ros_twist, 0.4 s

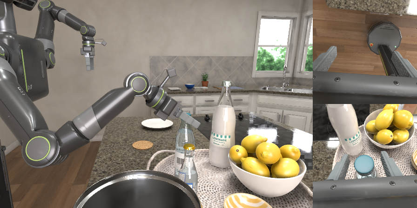R 716 -319 1128, 82 7 -57, 8 -100 0, 62. L 311 320 1276, 0 0 -100, 0 -100 0, 110. Camera 519 -894 1308, 15 97 -21, 99 -15 0

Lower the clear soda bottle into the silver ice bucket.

right_twist: {linear: {x: -0.001, y: 0.002, z: -0.014}, angular: {x: 0.00, y: 0.00, z: 0.00}}
right_gripper: {position: 0.062}
left_twist: {linear: {x: 0.000, y: 0.000, z: 0.000}, angular: {x: 0.00, y: 0.00, z: 0.00}}
left_gripper: {position: 0.110}
